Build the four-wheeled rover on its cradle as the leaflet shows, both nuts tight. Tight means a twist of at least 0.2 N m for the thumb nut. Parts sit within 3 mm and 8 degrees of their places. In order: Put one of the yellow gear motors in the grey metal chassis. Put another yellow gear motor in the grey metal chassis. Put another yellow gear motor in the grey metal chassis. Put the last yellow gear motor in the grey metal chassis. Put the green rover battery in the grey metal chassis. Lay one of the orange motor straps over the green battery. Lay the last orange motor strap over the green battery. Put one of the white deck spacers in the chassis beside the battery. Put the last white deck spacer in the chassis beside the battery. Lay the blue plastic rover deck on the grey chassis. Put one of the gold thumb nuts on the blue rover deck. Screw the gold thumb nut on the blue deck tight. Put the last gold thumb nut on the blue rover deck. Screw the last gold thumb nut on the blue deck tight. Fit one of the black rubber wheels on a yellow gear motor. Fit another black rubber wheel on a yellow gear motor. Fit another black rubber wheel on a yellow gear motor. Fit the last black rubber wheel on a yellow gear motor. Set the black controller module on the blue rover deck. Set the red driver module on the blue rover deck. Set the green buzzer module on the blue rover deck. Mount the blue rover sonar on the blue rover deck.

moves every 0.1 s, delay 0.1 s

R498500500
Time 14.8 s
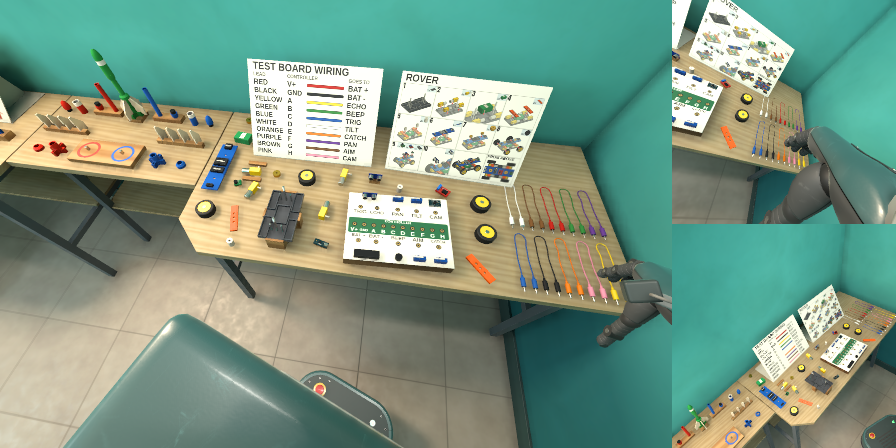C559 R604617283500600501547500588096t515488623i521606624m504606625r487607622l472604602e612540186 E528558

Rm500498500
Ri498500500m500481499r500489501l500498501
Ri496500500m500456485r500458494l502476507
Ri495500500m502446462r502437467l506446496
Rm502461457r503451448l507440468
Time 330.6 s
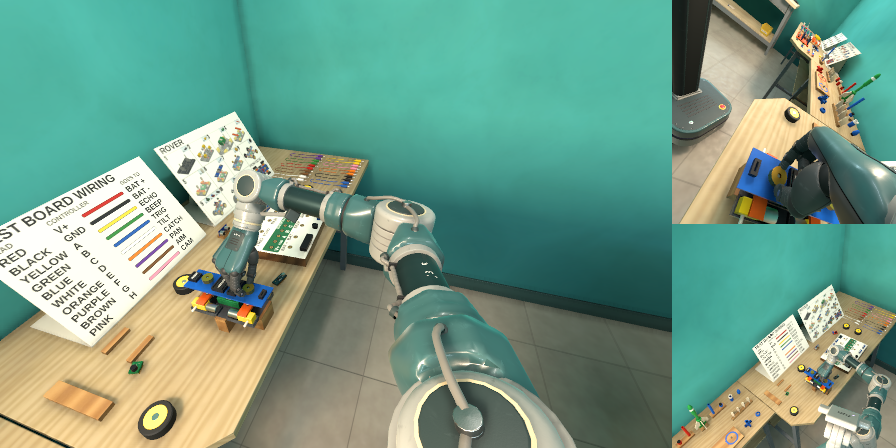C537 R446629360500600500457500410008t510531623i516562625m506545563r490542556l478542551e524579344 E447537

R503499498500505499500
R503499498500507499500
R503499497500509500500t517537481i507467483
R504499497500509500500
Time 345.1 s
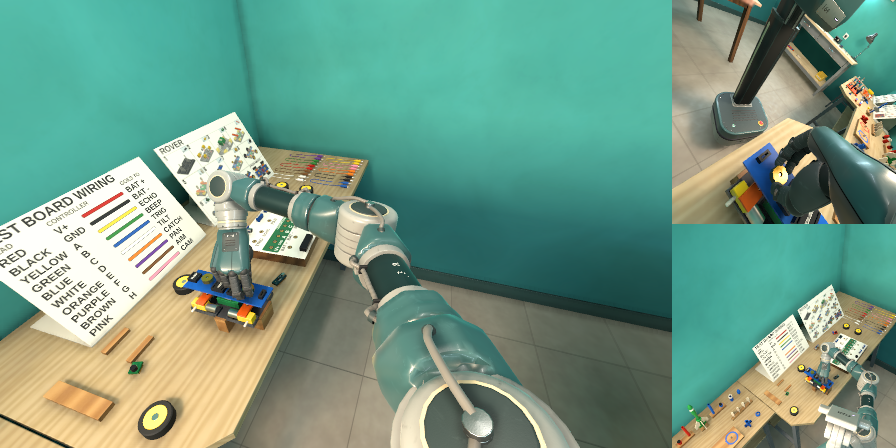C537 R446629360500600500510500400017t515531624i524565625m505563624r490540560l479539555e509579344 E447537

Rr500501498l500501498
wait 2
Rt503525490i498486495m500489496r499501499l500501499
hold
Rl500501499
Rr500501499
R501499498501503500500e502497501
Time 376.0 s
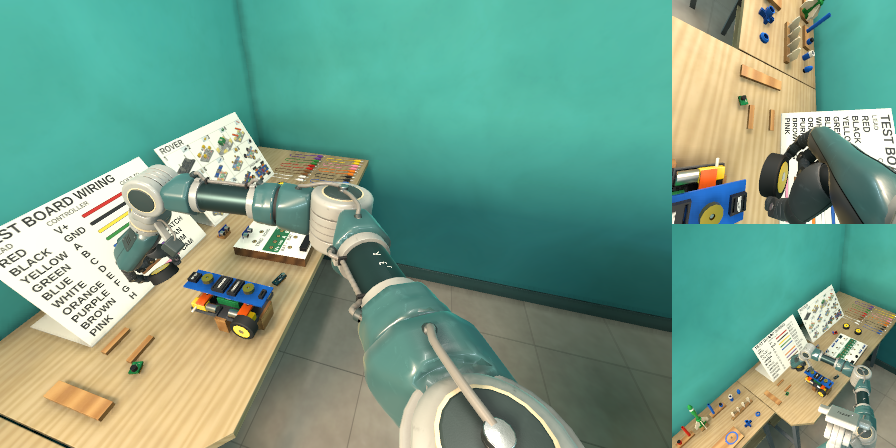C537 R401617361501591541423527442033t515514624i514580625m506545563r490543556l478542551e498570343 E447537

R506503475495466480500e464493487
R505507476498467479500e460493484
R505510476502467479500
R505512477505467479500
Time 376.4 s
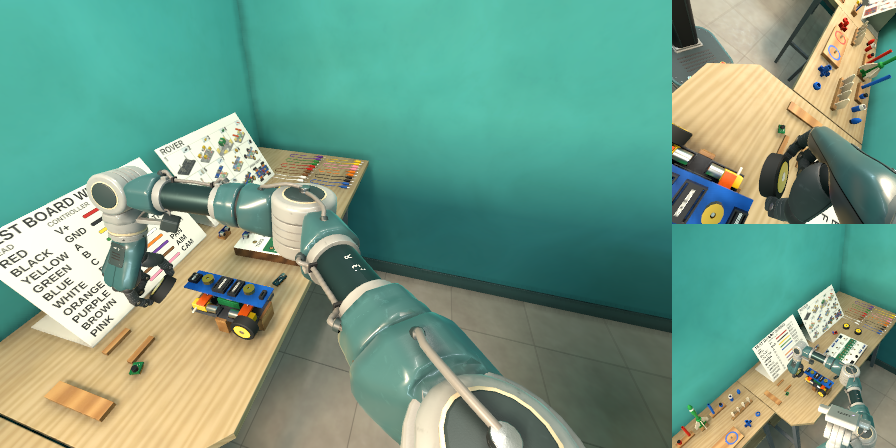C537 R404620351509592539470540413033t515514624i514580625m506545563r490543556l478542551e485568338 E447537

R506515478509467479500
R506519479512468481500
R507522480515468483500
R508526483518468486500e487504491
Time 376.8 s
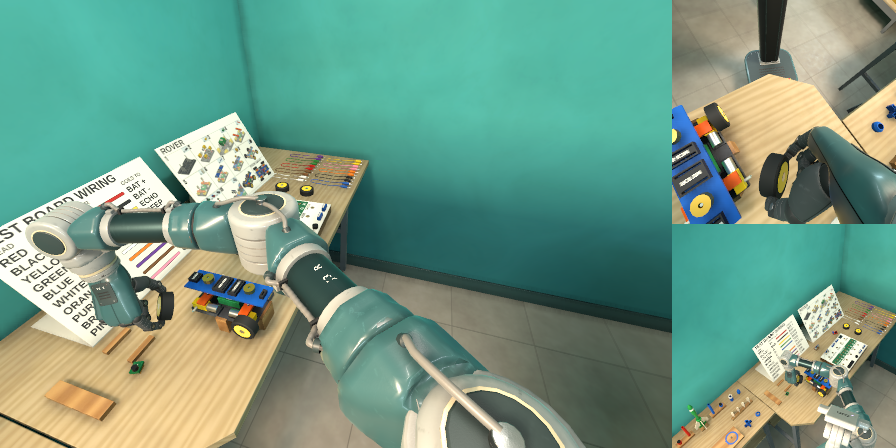C537 R407627343511581557525554419033t515514624i514580625m506545563r490543556l478542551e473568332 E447537

R508529487521469489500
R509530495522470493500
R511530504522471497500
R511523510517477500500
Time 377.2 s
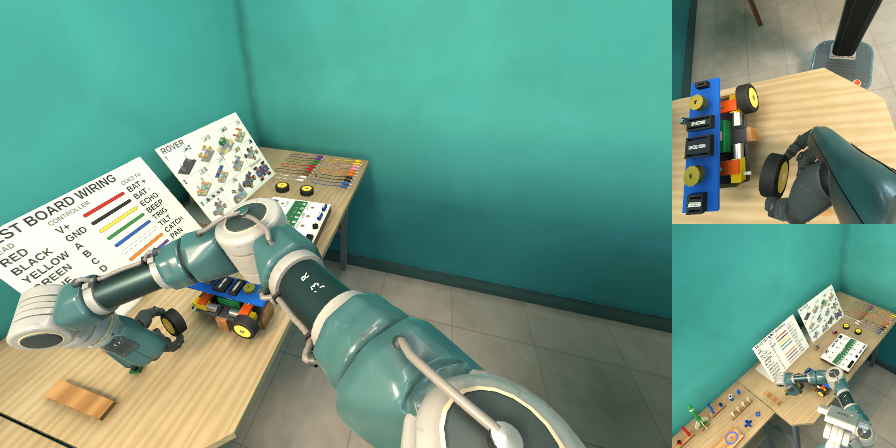C537 R409639341489559580563567460033t515514624i514580625m506545563r490543556l478542551e470570330 E447537

R509512511510487501500
R505503508505494501500
hold
hold
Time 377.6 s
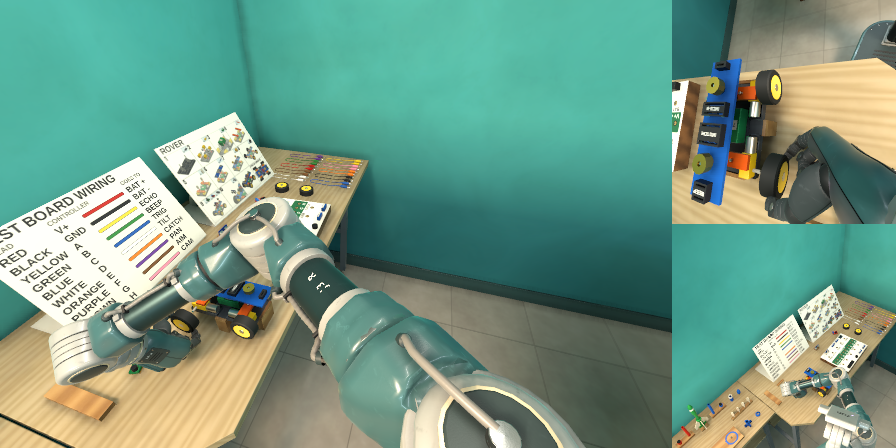C537 R412643346473547584567572482033t515514624i514580625m506545563r490543556l478542551e474572332 E447537

R500499499
hold
R501499500
R501500502
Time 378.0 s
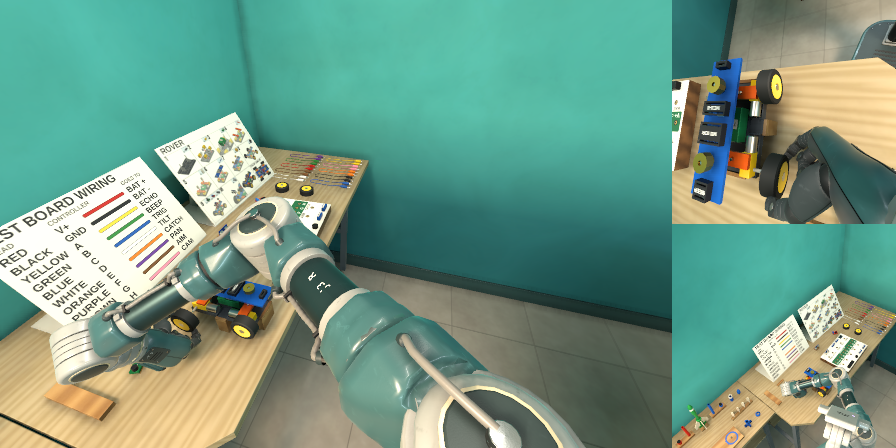C537 R412643346473547584567572482033t515514624i514580625m506545563r490543556l478542551e474572332 E447537

R501501504501500500500
R502502504
R502502504501499500500
R502501504501499500500
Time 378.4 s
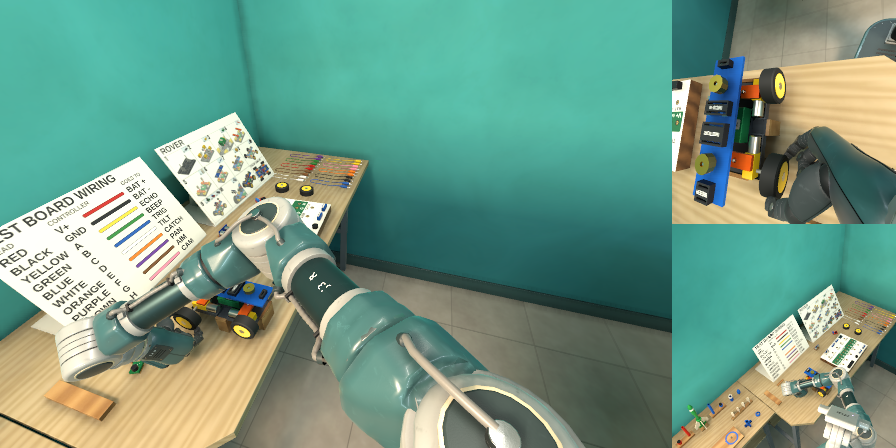C537 R412644348473546584567572482033t515514624i514580625m506545563r490543556l478542551e475572333 E447537

R501500504501500499500
R501500503
R501500503
R502499503
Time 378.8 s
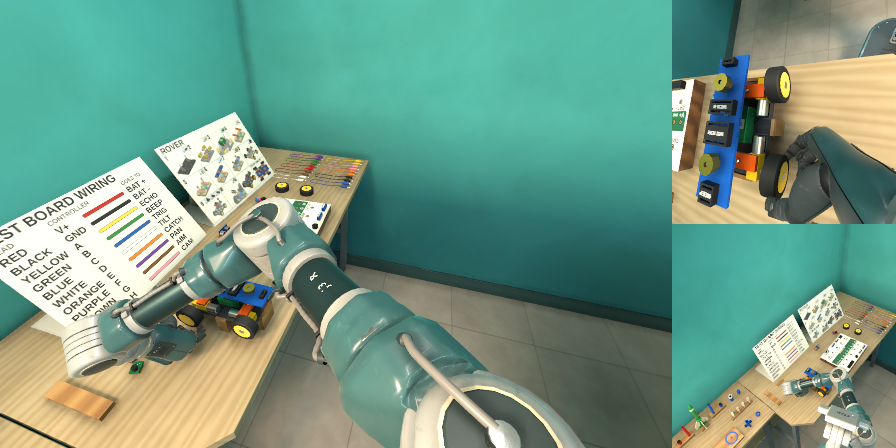C537 R413644350473546585568571483033t515514624i514580625m506545563r490543556l478542551e475572333 E447537

R502499504
R502499505
R503499505
R502499503
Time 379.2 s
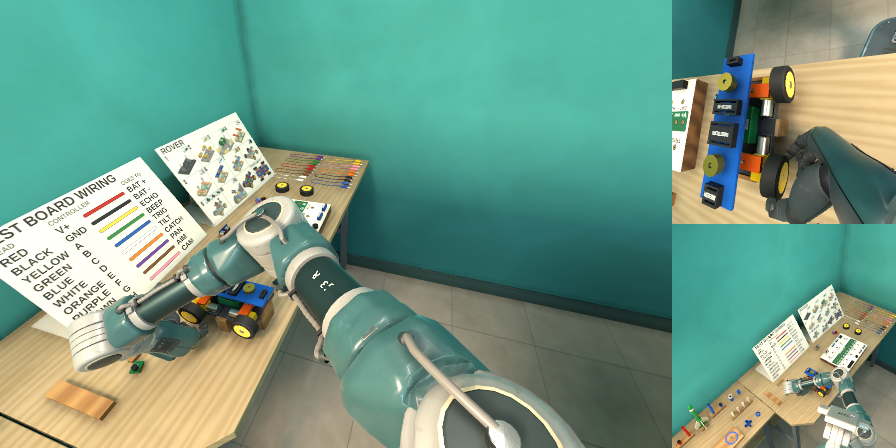C537 R413644352473546585568571483033t514514624i514580625m506545563r490543556l478542551e476572334 E447537

R502500504
R502500505
R502500506
hold
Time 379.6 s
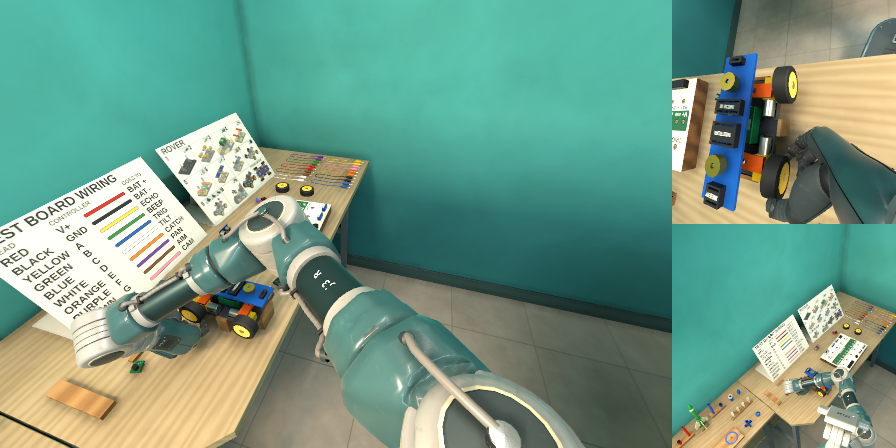C537 R413644353473546584568571483034t513513624i513579625m506545563r490543556l478542551e477572334 E447537

R501500499
hold
hold
hold
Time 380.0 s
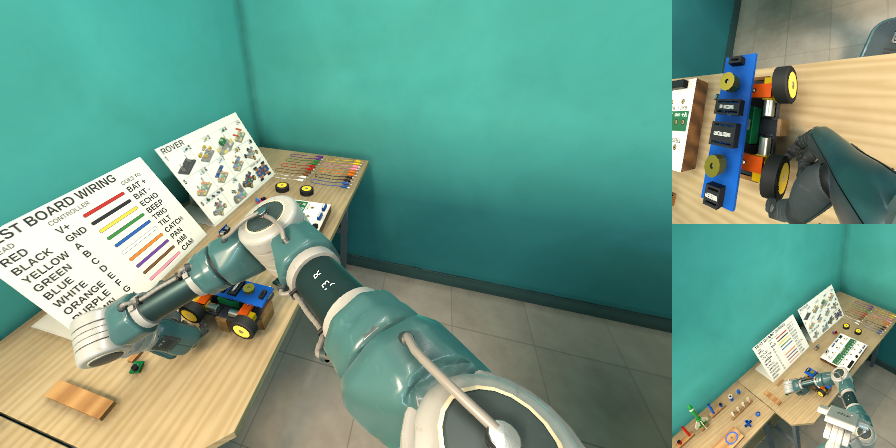C537 R413644353473546585568571483034t514513624i514579625m506545563r490543556l478542551e477572334 E447537

hold
hold
R500499499500500500500
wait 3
R500499499500500500500
hold
hold
